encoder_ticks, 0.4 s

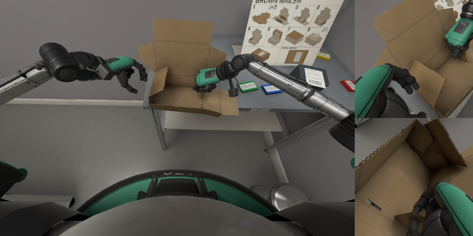R joints 52 45 -63 92 82 -52 -53, 507 -112 37, 23 -2 -97, 13 99 1, 0, tips 16 35 106, 20 49 107, 7 45 59, -10 43 56, -22 42 51. L joints 35 69 -41 130 58 -48 34, 430 139 164, 7 -27 -96, -89 43 -19, 41, tips 15 -19 124, 24 -75 126, 6 -75 125, -9 -40 66, -21 -39 60. Torso joints 325. Base. Head 0 57. Camera 87 1 515, 50 0 -87, 0 -100 0
2638,2558,1331,3094,2980,1455,1443,0,16,35,106,20,49,107,7,45,59,-10,43,56,-22,42,51,2444,2836,1577,3528,2713,1502,2430,41,15,-19,124,24,-75,126,6,-75,125,-9,-40,66,-21,-39,60,325,0,0,2048,2049,2699

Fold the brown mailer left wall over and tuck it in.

2628,2547,1328,3063,2999,1456,1417,0,20,55,94,24,34,94,6,45,62,-10,43,56,-22,42,51,2457,2752,1555,3544,2535,1304,2657,41,15,-19,124,24,-75,126,6,-75,125,-9,-40,66,-21,-39,60,325,0,0,2048,2049,2699
